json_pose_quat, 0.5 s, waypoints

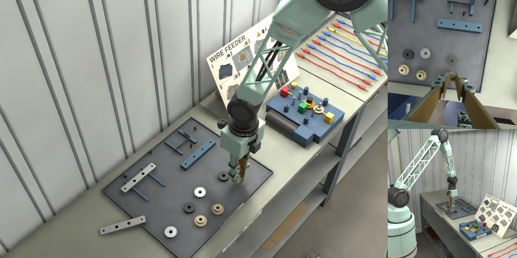R 636 215 858, 1 1 -100, 0 -100 -1, 22. Base. Camera 122 929 2099, 46 -46 -76, -73 -69 -3
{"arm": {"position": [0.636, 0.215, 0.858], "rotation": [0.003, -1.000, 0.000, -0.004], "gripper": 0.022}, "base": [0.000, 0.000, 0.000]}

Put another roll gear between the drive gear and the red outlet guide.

{"arm": {"position": [0.662, 0.039, 0.889], "rotation": [0.002, -1.000, 0.001, -0.002], "gripper": 0.000}}
